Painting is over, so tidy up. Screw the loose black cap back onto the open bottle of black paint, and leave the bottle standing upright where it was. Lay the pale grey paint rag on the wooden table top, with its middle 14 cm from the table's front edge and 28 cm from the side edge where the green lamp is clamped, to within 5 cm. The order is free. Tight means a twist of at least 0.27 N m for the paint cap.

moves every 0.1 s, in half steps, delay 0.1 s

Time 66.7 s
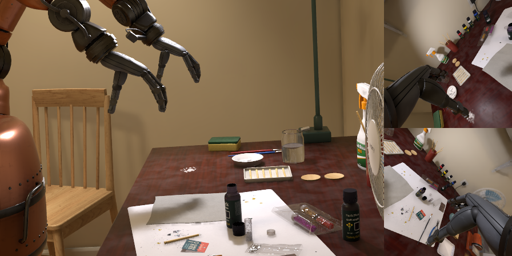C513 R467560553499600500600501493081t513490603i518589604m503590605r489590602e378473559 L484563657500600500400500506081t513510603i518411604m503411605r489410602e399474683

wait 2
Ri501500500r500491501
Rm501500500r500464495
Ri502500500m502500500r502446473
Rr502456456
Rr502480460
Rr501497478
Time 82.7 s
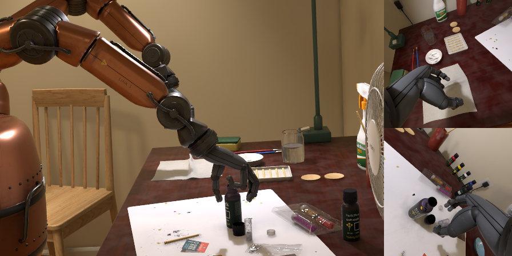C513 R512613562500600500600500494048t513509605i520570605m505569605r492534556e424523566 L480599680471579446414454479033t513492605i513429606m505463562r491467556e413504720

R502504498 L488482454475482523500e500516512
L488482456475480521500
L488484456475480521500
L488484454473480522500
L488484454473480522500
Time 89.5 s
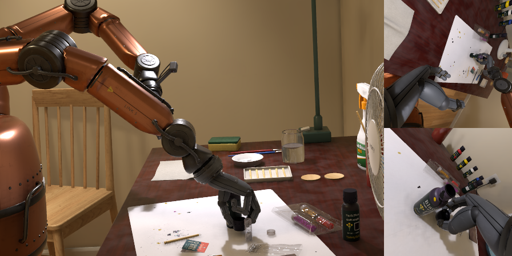C513 R513622562501600500600499494020t513524604i520556605m505556605r492534549e425529567 L470583638493500400474404502058t513495604i520426605m505423605r491467556e415516726

R488408511498498484500 Lm500505500
R484404514501500478500 Li500504499m500503500
R481410520504504474500r500501499 Lt500494500i500501500
R479426519507510477500 Lt500499500i500501500
R477442521513514482500
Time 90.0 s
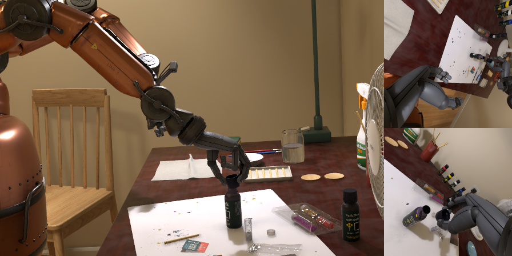C513 R510599566520598501598480492020t513524604i520556605m505556605r492535547e419505572 L470583638493500400474404502045t513489604i519431605m505431605r491467556e415516726

R477458521518518486500
R477472521523522491500
R475480523527524496500
R475484523527526498500
R475482523527526498500
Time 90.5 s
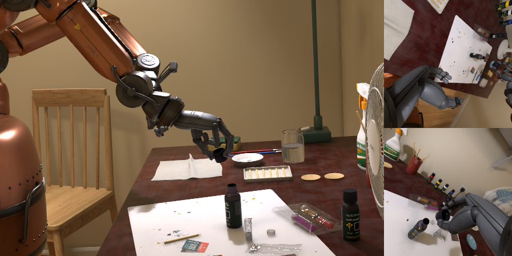C513 R504590571531594513592474471020t513524604i520556605m505556605r492536547e415497576 L470583638493500400474404502046t513490604i519431605m505431605r491467556e415516726

R474482525527524496500
R475482523527524496500
R474484525527524498500
R474482525527526498500e485478520
R474482525527526496500e485478518
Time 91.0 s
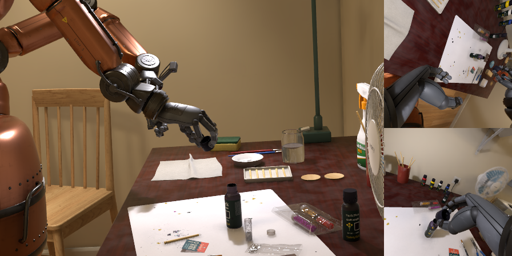C513 R497585579540587529580483442020t513524604i520556605m505556605r492536547e410489581 L470583638493500400474404502046t513490604i519431605m505431605r491467556e415516726

R475482523527524496500e484480512
R474484525527524496500e483482506
R474486525525520495500e484484498
R474488527525512493500t503514496e486488484
R476492527523500491500e490496470
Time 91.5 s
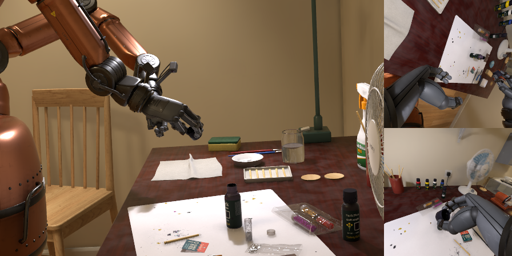C513 R492580585550578538566495425020t513524604i520556605m505556605r492536547e407485582 L470583638493500400474404502046t513490604i519431605m505431605r491467556e415516726

R478498527522490487500
R478500529520482485500
R478502531519476482500
R478504531519474482500
R478506531519474482500
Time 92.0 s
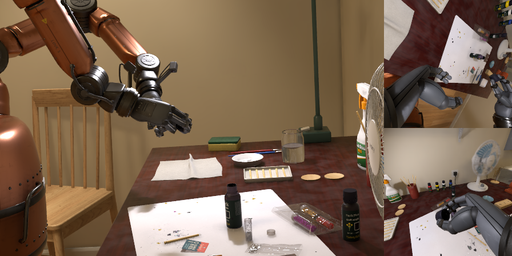C513 R486579594554562557573500431020t514523604i520556605m505555605r492536547e405487571 L470583638493500400474404502046t513490604i519431605m505431605r491467556e415516726

R480504532519472482500
R480504532521472483500
R478506531521472483500
R477506533519472480500
R479504533519474480500
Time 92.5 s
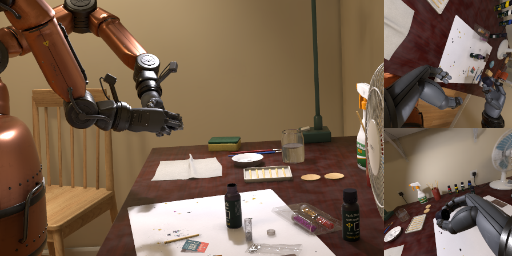C513 R480580603545542579587498451020t514523604i520556605m505555605r492536547e408497560 L470583638493500400474404502046t513490604i519431605m505431605r491467556e415516726

R479504533519474482500
R482506532519472482500
R482506532519472480500
R479506533519474480500t500515496
R479504533519474482500
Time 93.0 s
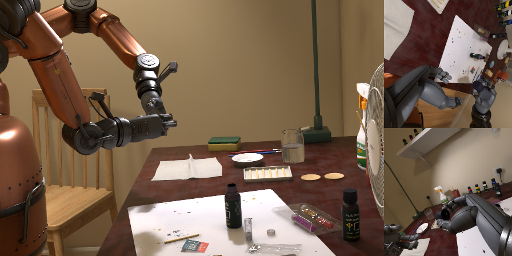C513 R474581613529520594596488473020t514523604i520556605m505555605r492536547e413510554 L470583638493500400474404502046t513490604i519431605m505431605r491467556e415516726

R482504532518474484500
R484504528516478484500
R487504522512482487500
R490502517507488491500
R495500509505492495500
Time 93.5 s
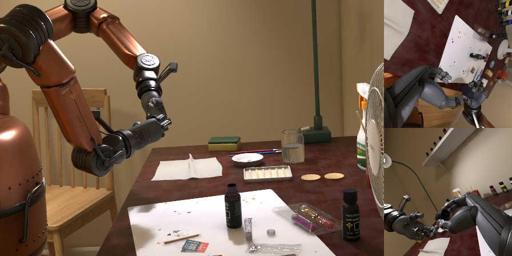C513 R469582621509503600597476492020t513523604i520556605m505556605r492536547e417522553 L470583638493500400474404502046t513490604i519431605m505431605r491467556e415516726

R497500504
hold
hold
L499500494t500497500i500503500m500503500
L500498488498500500500t500495500i500502500m500502500r500500499
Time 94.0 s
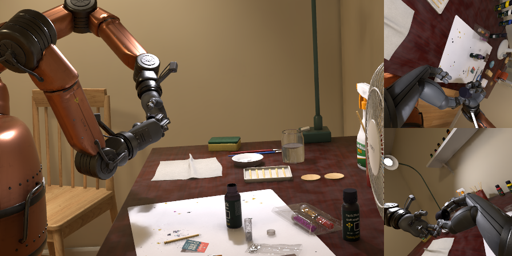C513 R468582623506500600596474494020t513523604i520556605m505556605r492536547e418524554 L470583638493500400474404502046t513490604i519431605m505431605r491467556e415516726

L499498480496502501500t500498500i500503500m500502500r500499500
L499498476496502501500t500494500i500503500m500503500r500500499
L498498469496502499500t500501500i500501500m500501500r500500501
L498496467
L498498471498500500500
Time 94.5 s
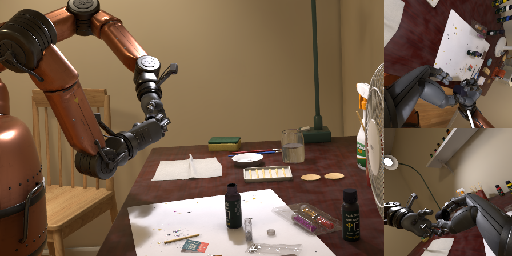C513 R468582623506500600596474494020t513523604i520556605m505556605r492536547e418524554 L469582631492496400474404506038t513485604i519435605m505435605r491466555e418518724

L497500477
L498498486
L499498492
hold
L500500498
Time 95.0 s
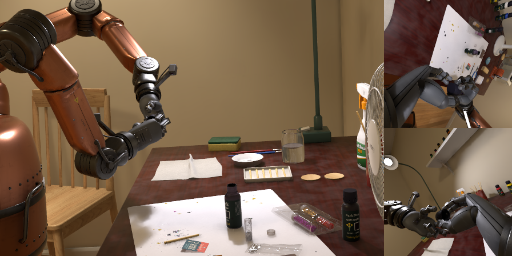C513 R468582622506500600596474494020t513523604i520556605m505556605r492536547e418524554 L469582627492496400474404506040t513487604i519435605m505434605r491466556e420519722

Lt500494500i500506500m500506500
Rt503515496 Lt500488500i500512500m500512500
Lm500512500
Lt500499500i501500500m500500499r500500499
Lt500496498i500498499m500498499
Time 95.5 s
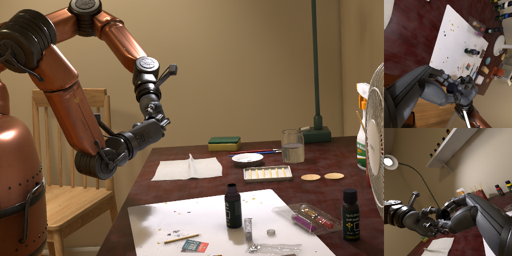C513 R468582622506500600596474494020t513523604i520556605m505556605r492536547e418524554 L469582627492496400474404506023t513480605i520445605m505445605r491466556e420519722

Lt501490497i500501499m500501498r500500497
Lt501485496i499505498m500505498
Li499505499r500500497
Lt501485496i499506499m500506499
Lr500500498
Lr500500498
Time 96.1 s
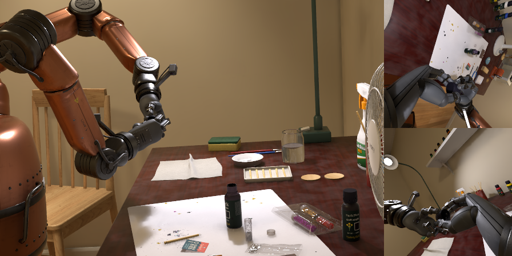C513 R468582622506500600596474494020t513523604i520556605m505556605r492536547e418524554 L469582627492496400474404506021t513478604i519445604m505445604r491466552e420519722

Rt502511497i499494499m500495499 Lt501485496r500500498
Rt500504499i500498499m500498499 Lr500500498
Rt500499500i500501500m500501500 Lr500499498
Rt500497500i500503500m500503500
Rt501495500i500505500m500505500
Rt501482500i500516500m500518500r500499504 Lm500506498r500499498
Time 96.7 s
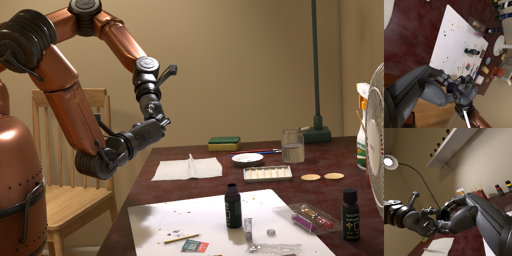C513 R468582622506500600596474494025t512521604i520558605m505558605r492536547e418524554 L469582627492496400474404506020t513478604i519445605m505445604r491465549e420519722

Rt500485500
Rm500511500r500499504
Rm500502500r500499505
Rt500499500
hold
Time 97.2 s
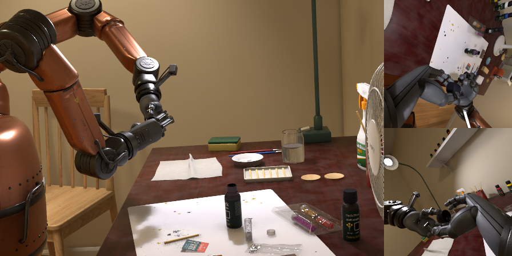C513 R468582623506500600596474494055t513506604i520573605m505574605r492534552e418524554 L469582627492496400474404506020t513477604i519445605m505444605r491464547e420519722

Rr500500502
hold
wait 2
R499500490
R499500478 L499500504
R499500462500502500500 L499500508
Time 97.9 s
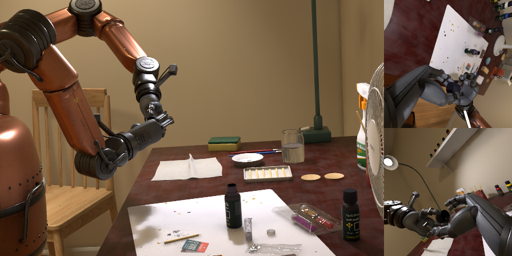C513 R468582620506500600596474494055t513505604i520573605m505573605r492534556e417524553 L469582627492496400474404506020t513477604i519445605m505444605r491464547e420519722

R501500448500506502500 L499498510
R509506433499510504500 L501498510
R515512423497516508500 L501500510504500501500
R523514420496524512500 L501502506510502499500
R529518421496530514500 L500500498517502496500
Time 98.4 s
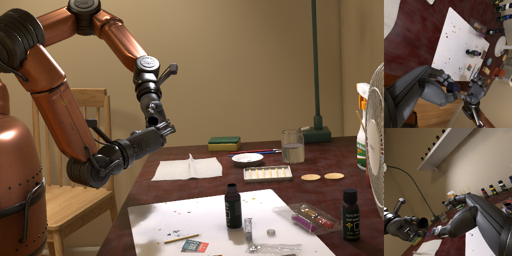C513 R472584602518503598596480483055t513505604i520573605m505573605r492534556e413522546 L469582629492499400474404503020t513477604i519445605m505444605r491464547e419517722

R535522422494534513500 L501500492525504495500
R537522422494536515500e491494491 L502502486533504494500
R537520422494536515500 L504502484537504493500
R537520424494536515500 L502500482537504493500
R535520424494536515500 L502500482537504493500
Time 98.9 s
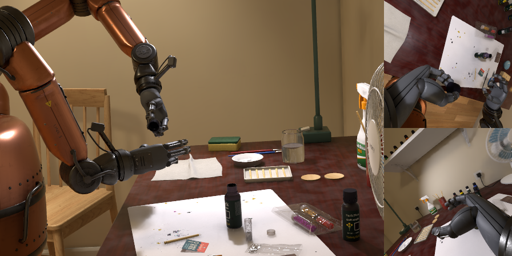C513 R481590583545511589589490456055t513505604i520573605m505573605r492534556e410521543 L470584627489525404469407479020t513477604i519445605m505444605r491464547e420504709

R537520424496536516500 L503500480540504491500
R536524428496536516500 L503502480540504491500e488456408
R537528434494532513500 L503502480539504493500e486466409
R535536452494526511500 L502502482539504493500e485470405
R534548472497520510500 L501502480537504493500e481476403
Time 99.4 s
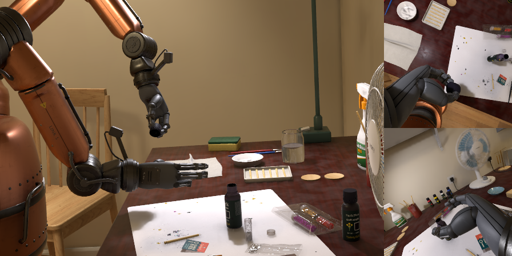C513 R492597563568522570572498431055t513505604i520573605m505573605r492534556e409521542 L471585622488558419461423450020t513477604i519445605m505444605r491464547e417491685

R531560494499514506500 L503502480538504491500e479486404
R529568510 L503504480540506491500
R526562518 L501504478539504493500t502486496m499507497r500499500
R520552517 L501504478539504493500
R513536512 L501504480540504491500
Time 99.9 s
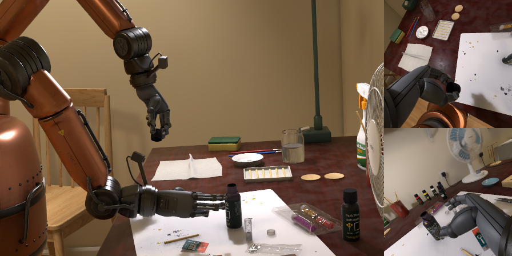C513 R500613563572525565567500426055t513505604i520573605m505573605r492534556e415535546 L472587618490583445454447429020t513477604i519445605m505444604r491464547e412488660

R507520507 L501504480538504491500
R503508505 L501504478537504493500
R500502502 L503506478539504493500
L503506480537504493500
L501506480535504493500
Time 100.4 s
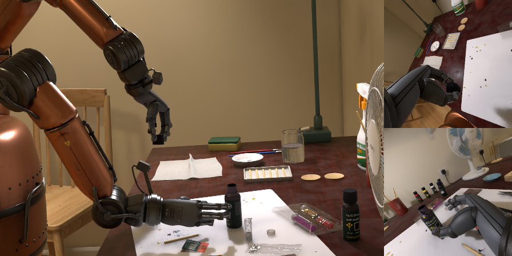C513 R501618564572525565567500426055t513505604i520573605m505573605r492534556e417541548 L472589613495597478448479417020t514477604i519445605m504445604r491464547e406494639

L500504484529504494500
L500504488523504495500
L499502492515502496500
L501502496508500497500t500486496
hold
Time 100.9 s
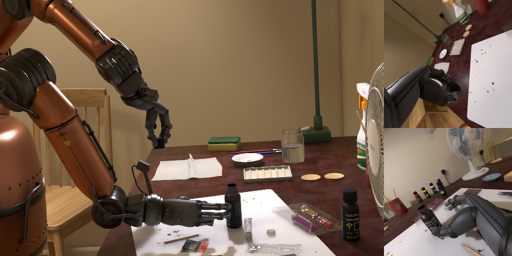C513 R501618564572525565567500425055t513505604i520573605m505573605r492534556e416541548 L473590610500600500445500417020t514477604i519445605m504445604r491464547e403503627

hold
hold
R503502505500502502500t500503500i499498500m500499500
R509504509t500511500i499494500m500495500r500500498
R514506516t500504500i500498500m500498500r500500499
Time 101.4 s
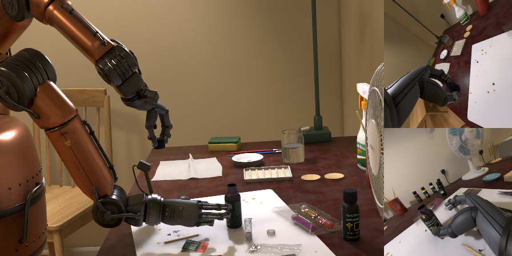C513 R502618565572526564566501425053t513507604i520572605m505573605r492534556e417541548 L473590610500600500445500417020t513477604i519445605m504445604r491464547e403504626

R519508521t501513499i500493500m500493499r500500498
R525510526t500498500i500499500m500499500r500500501
R526508528
R523506525498502500500
R518502519
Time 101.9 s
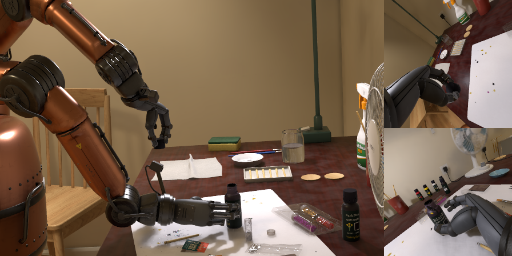C513 R508620571572526564566500425044t513512604i520568605m505568605r492534555e419545552 L473590610500600500445500417020t513477604i519445605m504445604r491464547e403504626

R513500512500500500500 L498498500
R509500507
hold
hold
Rt500505500i500495500m500495500
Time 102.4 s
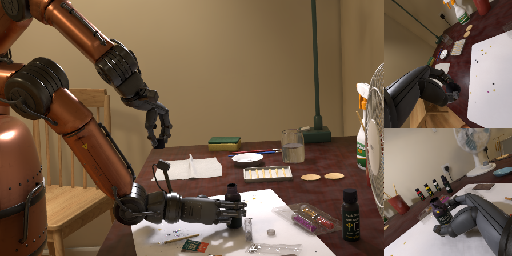C513 R510621573573526563566500425046t513510604i520568605m505569605r492534555e421547555 L473590610500600500445500417020t513477604i519445605m504445604r491464547e403503626

hold
R500500500i500495500m500495500
Rt500504500i500495500m500495500 Lt499486496
Rt500504500i500495500m500495500
Rt500504500i500495500m500495500
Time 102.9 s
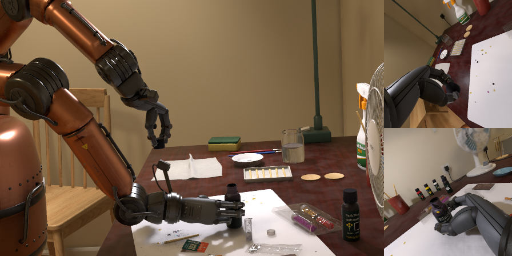C513 R510621573573526563566500425033t513516605i520561605m505562605r492534555e421547555 L473590610500600500445500417020t512477604i519445605m504445604r491464547e403503626

Rt500499500i500495500m500499500
Rt500505499i500498499m500498499
Rt501515497i499495499m500494498r500500498
Rt502525493i499491497m500490496
Rt502524493i499489497m500489496r500500497 Lt502487496
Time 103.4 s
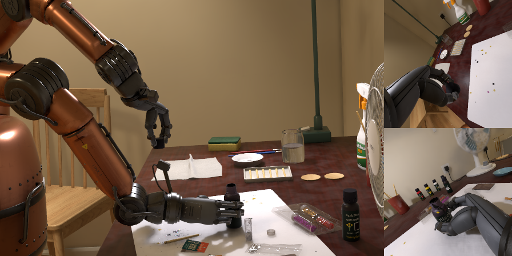C513 R510621573573526563566500425029t513518604i520559605m505560605r492534554e421547555 L473590610500600500445500417020t511477604i519445605m504444604r491464547e403503626

Rt502524493i499487497m499488496
Rt502523493r500500498
Rm499488496r500500498
Rr500500498
hold
R498494502r500500498
